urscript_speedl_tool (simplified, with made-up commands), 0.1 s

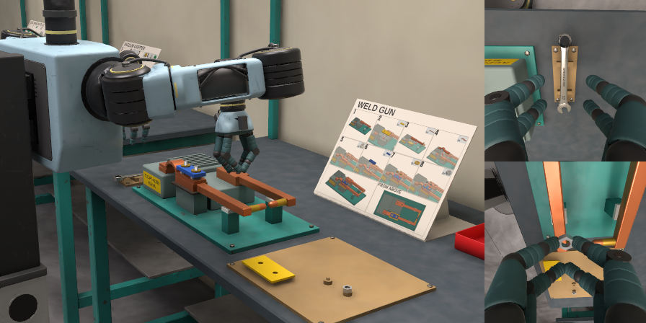R -8 447 1518, 8 99 -14, 88 -1 48, 11, tips 19 -13 130, 19 14 131, -19 5 128, -19 -6 128. L -318 481 1945, 1 100 4, -54 -3 84, 49, tips 19 33 131, 19 -32 131, -19 -32 131, -19 33 131. Base. Camera 611, 0 27 96, 100 -1 0

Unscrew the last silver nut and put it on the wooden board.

right: speedl(in_tool([-0.252, 0.089, 0.047, 0.26, 0.03, 1.33]), a=5)
right: rq_move(255)
right: set_thumb([0.000, 0.000, 0.000])
right: set_index([0.000, 0.000, 0.000])
right: set_middle([0.000, 0.000, 0.000])
right: set_ring([0.000, 0.000, 0.000])
left: speedl(in_tool([0.000, 0.000, 0.000, 0.00, 0.00, 0.00]), a=5)
left: rq_move(142)
left: set_thumb([0.000, 0.000, 0.000])
left: set_index([0.000, 0.000, 0.000])
left: set_middle([0.000, 0.000, 0.000])
left: set_ring([0.000, 0.000, 0.000])
set_base([0.000, 0.000, 0.00])
